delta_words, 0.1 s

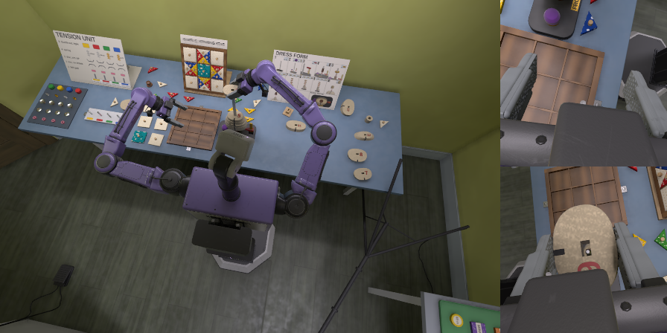R -88 939 737, -70 70 13, 18 0 98, 62. L -347 1083 689, 70 71 -6, -9 1 -100, 92. Base. Camera 1331, -1 93 36, 100 1 0

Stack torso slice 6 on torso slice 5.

R down 19 near 1 close 10 L right 0 tipaway 0 B500500500
